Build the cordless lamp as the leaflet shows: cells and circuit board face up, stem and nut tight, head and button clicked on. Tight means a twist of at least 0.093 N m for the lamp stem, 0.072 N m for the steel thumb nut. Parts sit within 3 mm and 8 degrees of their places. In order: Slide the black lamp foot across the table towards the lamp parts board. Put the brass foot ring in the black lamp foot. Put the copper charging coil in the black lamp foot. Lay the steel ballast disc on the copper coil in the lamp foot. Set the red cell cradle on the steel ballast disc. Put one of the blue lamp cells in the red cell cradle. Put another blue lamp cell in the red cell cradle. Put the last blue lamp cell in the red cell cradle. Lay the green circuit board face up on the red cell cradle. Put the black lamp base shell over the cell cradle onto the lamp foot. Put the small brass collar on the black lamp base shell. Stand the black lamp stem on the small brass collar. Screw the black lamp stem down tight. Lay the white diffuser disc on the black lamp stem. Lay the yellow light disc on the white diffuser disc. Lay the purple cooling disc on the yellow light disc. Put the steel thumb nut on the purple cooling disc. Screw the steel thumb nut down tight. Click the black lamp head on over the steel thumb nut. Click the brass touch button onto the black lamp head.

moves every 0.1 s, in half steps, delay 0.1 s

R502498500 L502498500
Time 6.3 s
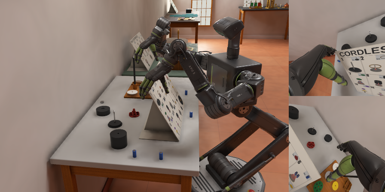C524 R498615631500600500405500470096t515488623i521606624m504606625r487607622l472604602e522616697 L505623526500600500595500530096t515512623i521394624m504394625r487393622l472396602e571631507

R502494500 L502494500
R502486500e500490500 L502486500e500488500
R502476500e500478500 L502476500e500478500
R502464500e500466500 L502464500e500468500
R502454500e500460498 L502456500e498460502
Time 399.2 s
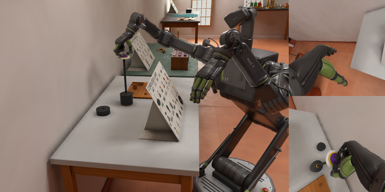C524 R465608631500600500417501444020t517523606i517572608m507544570r490540562l479539556e529599691 L551609486500600500582500558096t515512623i521394624m504394625r487393622l472396602e620618488

R502496496498396501500r500500502e479490465
R502496496498396501500r500500502l500500502
R503496497498398501500t500504500i500497500r500501503l500500503
R503498497498430501500t500505500i500495500
R503498497500470500500
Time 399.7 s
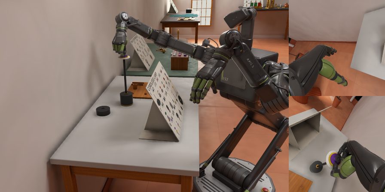C524 R464608631501600499495499400018t517524606i517570608m507544574r490540565l478539559e523597680 L551609486500600500582500558096t515512623i521394624m504394625r487393622l472396602e620618488

Ri500495500
Ri500495500
Rt500501500
Rt500502500i500499500
Rt500503500i500501500
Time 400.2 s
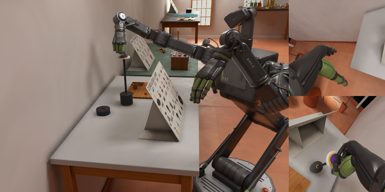C524 R464608631501600500501500400011t517528606i517564608m507544574r490541566l478539560e521596676 L551609486500600500582500558096t515512623i521394624m504394625r487393622l472396602e620618488

Rt501506498i502493497m500500499r500500499l501500499
Rt502512495i503486493m500500497r500500497l501500497
Rt501511495
Ri502487494m500500497r500500497l501500497
Rt501508497i501490496m500500497r500500497l501501497
Rt501507497i500491497m500500497
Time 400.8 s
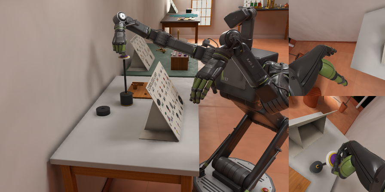C524 R464608631501600500501500400009t517529606i519563608m507544571r490540563l479539557e521596676 L551609486500600500582500558096t515512623i521394624m504394625r487393622l472396602e620618488

Rt501506497i500493497m500500497r500500497l500500498
Rt501505497m500500497r500500497l500500498
Rt501504498i501494498m500500497l500500498
Rt501503498i501495498m500500497r500501497l500501498
R501500502
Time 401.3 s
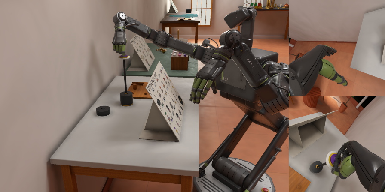C524 R464608631501600500501500400009t517529607i518563608m507544566r490540559l479540553e521595676 L551609486500600500582500558096t515512623i521394624m504394625r487393622l472396602e620618488

Rm500501498l500501499
Rm500501500r499502500
Ri501494497m500501500
Rt500505498i501493497r500501499
R503500500500510500500t500506497i501491496m500500499
R503502500500532500500t501508497i502490496l500501499
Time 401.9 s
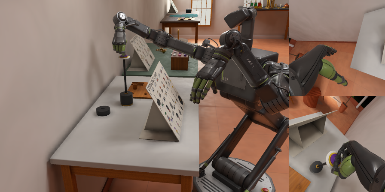C524 R464608631501600500500500400010t518530606i518564608m507545564r490543557l478541552e521596676 L551609486500600500582500558096t515512623i521394624m504394625r487393622l472396602e620618488

R503502503500556500500t501508496i502489495
R501504504500580500500e533516569
R503504503500594500500r499501500
R504504505500600500500t501509496
R503504503500600500500
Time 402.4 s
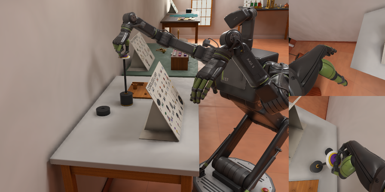C524 R464608631501600500440500420010t517530606i518564608m507545563r490543556l478542551e527599688 L551609486500600500582500558096t515512623i521394624m504394625r487393622l472396602e620618488

R504504502500600500500t501510496
R504504502501600502500
R504504502501600502500e494478479
R504504502500594500500
R504504502500580500500
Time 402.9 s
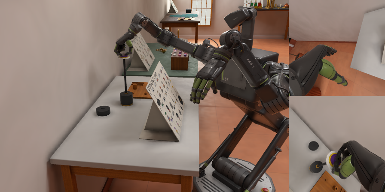C524 R465608631500600499400500497010t517530606i518564608m507545563r489543556l478542551e528597689 L551609486500600500582500558096t515512623i521394624m504394625r487393622l472396602e619618488

R504502502500560500500t501506497i501493497
R504498502503534500500t500501500i500499500
R503496503503498500500t500498500i500502500
R503494503500448500500t500496500i500504500e513512531
R503496503499412498500t499492501i499507500m500500502r500499501l500499501
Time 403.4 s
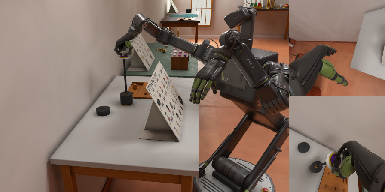C524 R465608631500600500403500524011t517529606i518565608m507545563r489543556l478542551e526593683 L551609486500600500582500558096t515512623i521394624m504394625r487393622l472396602e620618488

R501498502500398500500t499493501i499507500m500499506r500500503
R499500498498396501500t500496500i499504500r500499504l501498505
R500498497498396501500m500500506r501497505l501499503
R502496496498394501500t501501500m500500506r500498506l501499506e497504497
R502496496498394501500t500501500i500499500
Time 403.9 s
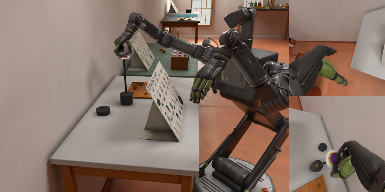C524 R465608631501600501423501437022t516521606i517572608m507544570r490541561l478540555e528599691 L551609486500600500582500558096t515512623i521394624m504394625r487393622l472396602e620618488

R500494497498396501500r500501503l500499504
R500498497500396500500r500500502
R503498497498412501500t501505500i501495500
R505498496498450501500
Ri501495500
